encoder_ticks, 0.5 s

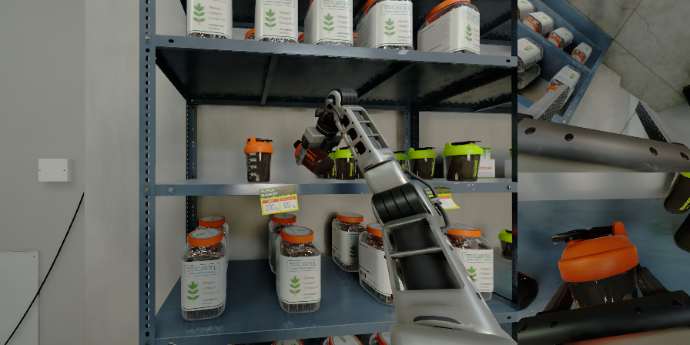R joints 158 67 -95 59 -118 106 1, 350 -642 1366, 59 -45 -67, -52 -85 10, 81. L joints 142 20 -77 72 -57 106 -134, 359 39 1354, 31 -29 -91, 40 90 -15, 110. Torso joints 374. Camera 98 -69 1321, 65 -76 0, -76 -65 0
3848,2809,963,2717,700,3249,2062,81,3659,2277,1175,2863,1405,3253,528,110,374

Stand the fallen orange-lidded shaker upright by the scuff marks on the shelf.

3781,2976,1087,2989,657,3106,2151,71,3660,2276,1175,2862,1405,3253,528,110,373
